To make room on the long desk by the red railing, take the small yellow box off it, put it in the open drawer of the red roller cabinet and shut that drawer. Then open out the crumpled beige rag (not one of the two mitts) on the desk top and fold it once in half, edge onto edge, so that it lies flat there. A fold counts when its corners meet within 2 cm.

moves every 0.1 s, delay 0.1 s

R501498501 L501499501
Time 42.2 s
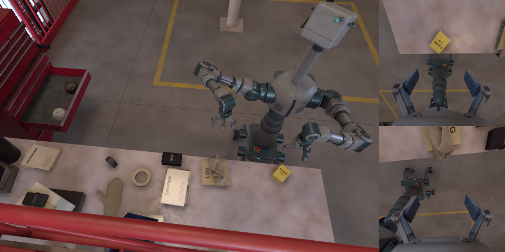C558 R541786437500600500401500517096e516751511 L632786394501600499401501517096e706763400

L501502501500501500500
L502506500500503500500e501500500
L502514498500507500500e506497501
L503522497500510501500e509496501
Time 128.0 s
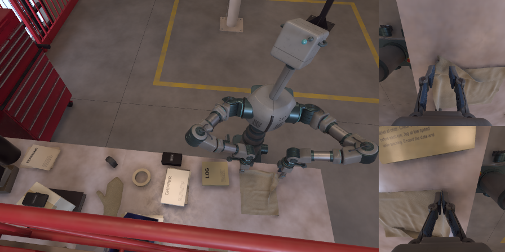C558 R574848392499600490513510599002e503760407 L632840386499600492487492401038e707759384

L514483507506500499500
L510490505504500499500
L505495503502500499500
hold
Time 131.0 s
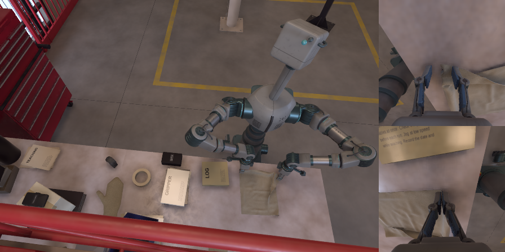C558 R574848392499600490513510599002e503760407 L634850387500600500456500410045e707767381

hold
L501499501500500500491
hold
hold
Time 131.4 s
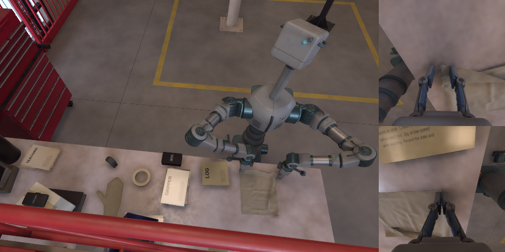C558 R574848392499600490513510599002e503760407 L634850387500600500456500410029e708767382

L500500501
L500500501500500500491
hold
L500500501500500500497
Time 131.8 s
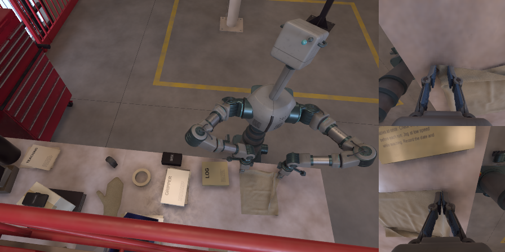C558 R574848392499600490513510599002e503760407 L634850387500600500456500410020e708767382

hold
hold
L500501502
hold
hold
hold
L500500501
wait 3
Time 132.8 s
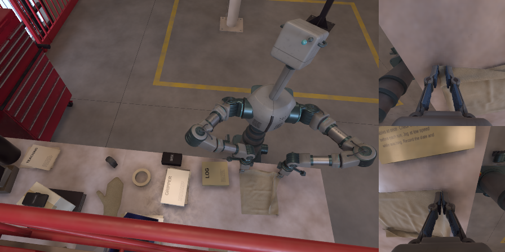C558 R574848392499600490513510599002e503761407 L634850387500600500456500410017e708767382

L500501502
hold
hold
hold
L501500501
hold
hold
L500501501
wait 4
L500500502
hold
L500501501
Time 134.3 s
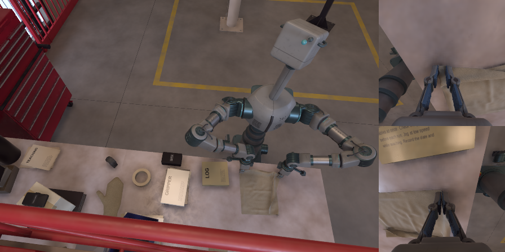C558 R574848392499600490513510599002e503760407 L634850387500600500456500410017e708767382

hold
hold
L500500501
hold
L500501501
hold
hold
L500500501
hold
L500501501
hold
hold
L500500501
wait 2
L500501501
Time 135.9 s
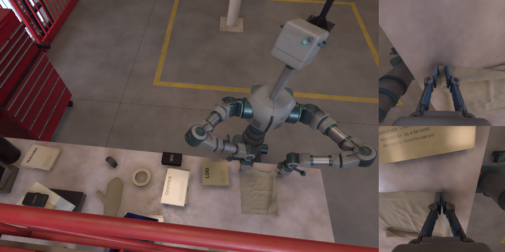C558 R574848392499600490513510599002e503760407 L634850387500600500456500410017e708767382

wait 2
L500500501
hold
L500501501
hold
L500500501500500500492
hold
L500501501
hold
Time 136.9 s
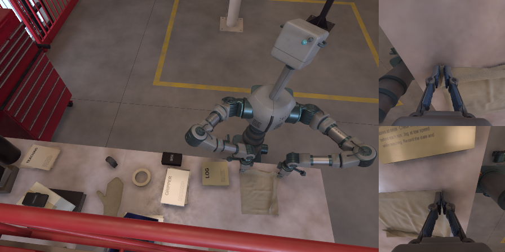C558 R574848392499600490513510599002e503760407 L634850387500600499456499410008e708767382

hold
hold
L500500502501500500495
hold
hold
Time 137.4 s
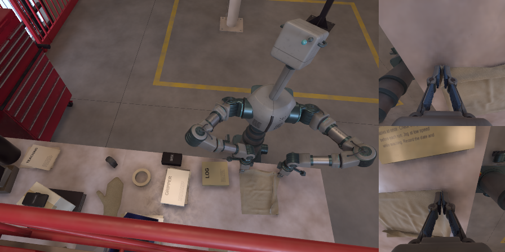C558 R574848392499600490513510599002e503760407 L634850387500600500456500410006e708767381

hold
L501501501
hold
hold
L500500501
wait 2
R500498500 L501499500499498500500
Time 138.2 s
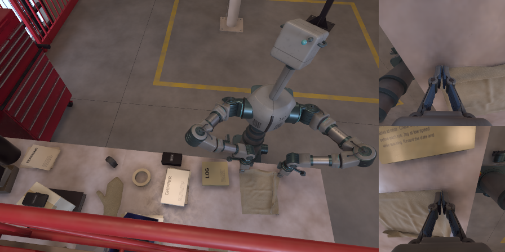C558 R574848392499600490513510599002e503760407 L634850387500600500456500410002e708767381

R500496500 L501497499499496500500
R501494499 L500493498498493500500
R501493499 L500490497497490501500
R500490499 L500486495496487501500
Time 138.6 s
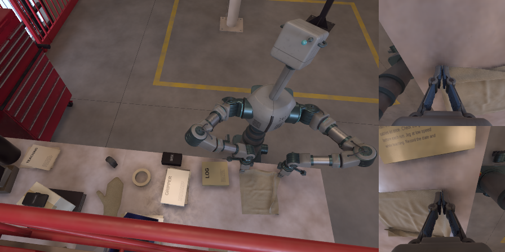C558 R574847392499600490513510599002e503760407 L634849387500600499461499408002e708767382

R499487497499500500500 L500483493495486501500
R499482494498500501500 L500477490495487501500
R499476491498500501500e500486506 L499473488495489501500e503483507
R499470487497500501500e500484508 L498467485495492501500
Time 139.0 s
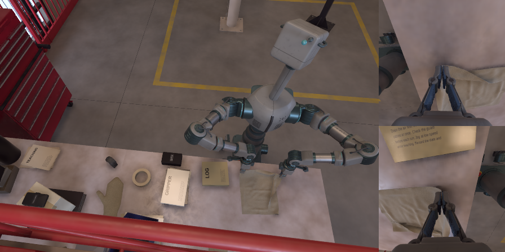C558 R574842390498599489512511599002e502757409 L634843383499600492479492402002e710763384

R498465483496500501500e498484510 L498463483494495501500
R497461480496500501500e497484511 L498460480494497501500
R497458477495500500500e498485511 L498458477495499501500
R497458474495500501500e500485509 L497457474496500500500
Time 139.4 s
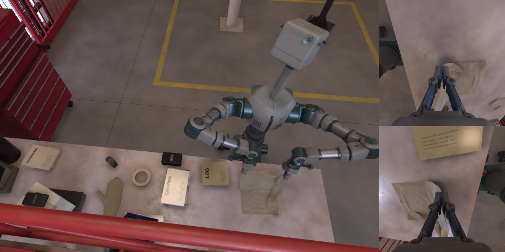C558 R573827383498599484512516598002e501750413 L633828376498599484488484402002e711755388

R497460472495500501500 L497459473496500500500
R497461469496500501500 L496460471495500500500
R496461468496500501500 L496461469495500500500
R496462468496500501500 L496463468496500500500
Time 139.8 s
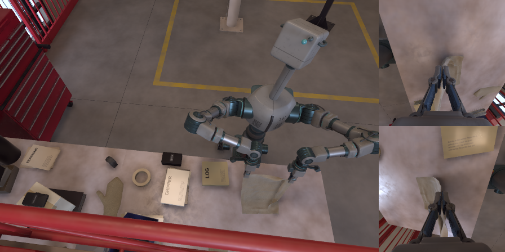C558 R572810371497597478512522597002e502744417 L631810364497598478488478403002e711749391

R496464468495500500500 L496463468496500501500
R496465466496500500500e512492496 L497465467496500501500
R496468467497501501500 L497468467496500500500
R496471466497501501500 L496471467e482492495
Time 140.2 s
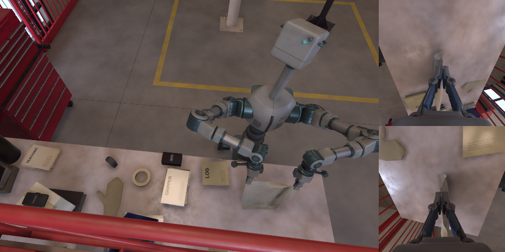C558 R570794357497596473512527596002e505741416 L630795350497596474488473404002e707745390

R496475466 L496475467e480493494
R495478466498500500500 L496478466498500500500
R495481466 L496482466
R496485467 L496485467
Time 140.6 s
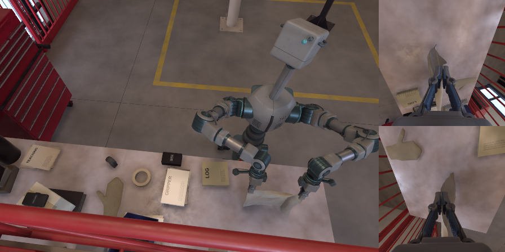C558 R568783342496596472512529595002e512739412 L628784335497596472488472405002e699742388

R497488469 L496488469
R497492472 L497491473
R497494475 L497495475
R497498478 L497498478
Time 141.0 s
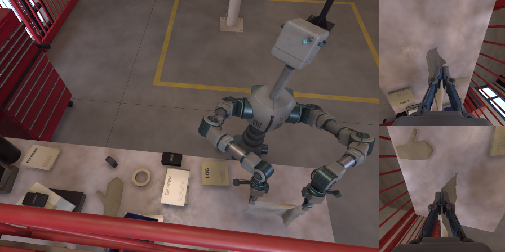C558 R566778328497596472512529595002e520740406 L626778321497596472488471405002e690743385

R498500480 L498500480
R498501484499500501500 L498501484
R499500488 L498501488
R499499492 L499500492
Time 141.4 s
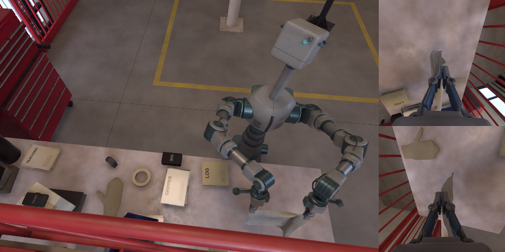C558 R565778319496596471512529595002e526743402 L625779312497596471488471405002e683745382

R499499495 L499499495
hold
R500499500499500500500
hold
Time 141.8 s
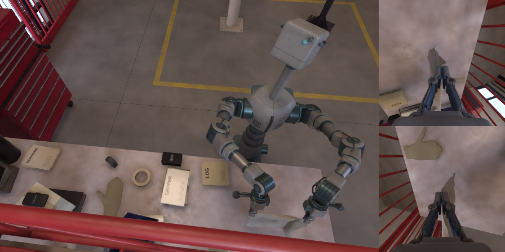C558 R565779316496596471512529595002e528744400 L624779309497596471488470405002e681746381

hold
hold
hold
R500498502
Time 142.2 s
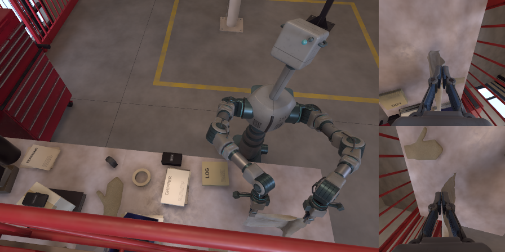C558 R565779316496595470512530595002e528744400 L624779309497595470488470405002e681746381

R500498503
hold
hold
hold
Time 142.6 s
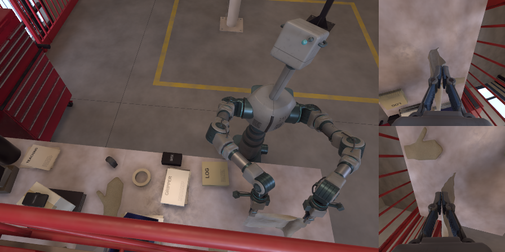C558 R565778316496595470512530595002e528744401 L624779309497595470488470405002e681746381

hold
hold
hold
hold
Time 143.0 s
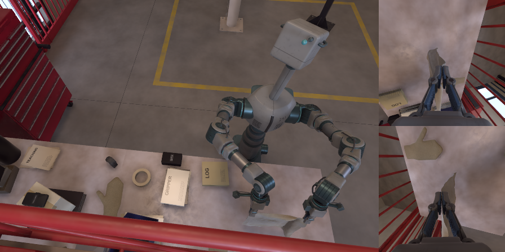C558 R565778316496595470512530595002e528744401 L624779309497595470488470405002e681746381

hold
hold
hold
hold
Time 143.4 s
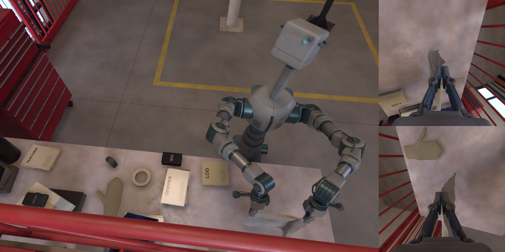C558 R565778316496595470512530595002e528744401 L624779309497595470488470405002e681746381

hold
hold
hold
hold
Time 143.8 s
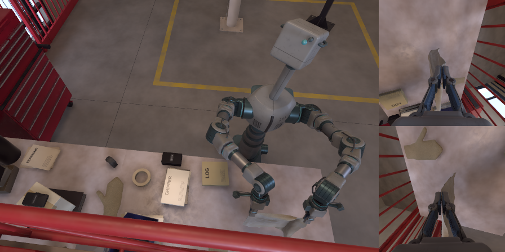C558 R565778316496595470512530595002e528744401 L624779309497595470488470405002e681746381

hold
hold
hold
hold
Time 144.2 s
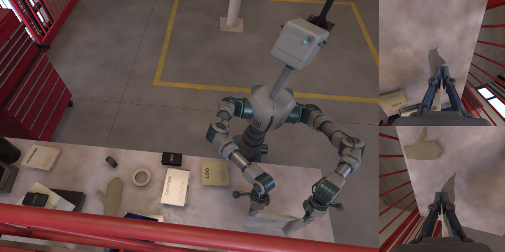C558 R565778316496595470512530595002e528744401 L624779309497595470488470405002e681746381

hold
hold
hold
hold
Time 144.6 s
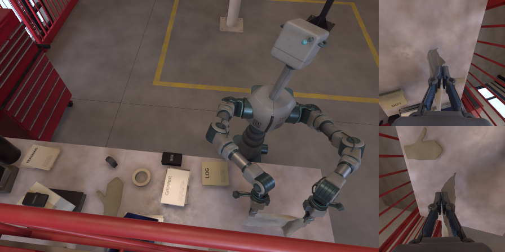C558 R565778316496595470512530595002e528744401 L624779309497595470488470405002e681746381

hold
hold
hold
hold
